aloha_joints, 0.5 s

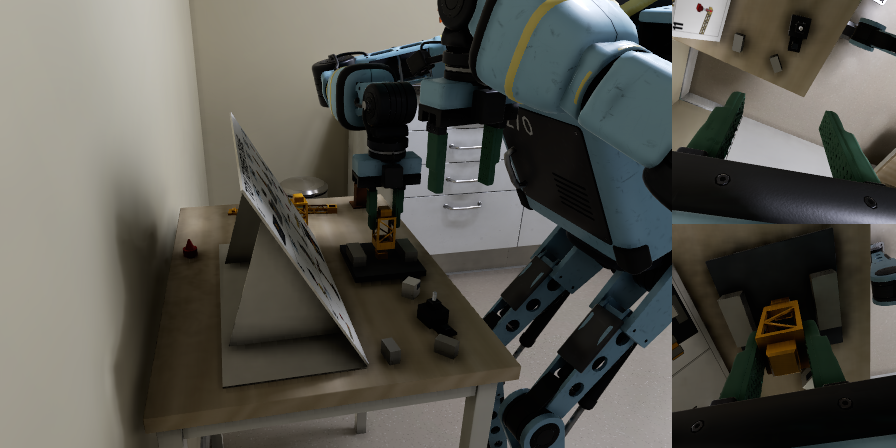R joints 105 19 -89 117 77 -92 10, 373 -24 88, 0 1 -100, -100 5 0, 33. L joints 110 52 -61 133 -78 110 1, 363 224 249, 0 1 -100, -98 -17 0, 66. Torso joints 392. Base. Camera 668 781 456, -23 -89 -40, -97 25 1
[1.926, 0.915, -1.068, 2.313, -1.355, 1.929, 0.019, 0.60, 1.828, 0.337, -1.553, 2.040, 1.349, -1.609, 0.171, 0.30, 0.392, 0.000, 0.000, 0.000]

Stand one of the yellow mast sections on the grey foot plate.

[1.926, 0.916, -1.067, 2.313, -1.354, 1.928, 0.019, 0.60, 1.824, 0.342, -1.556, 2.040, 1.342, -1.603, 0.167, 0.00, 0.392, 0.000, 0.000, 0.000]
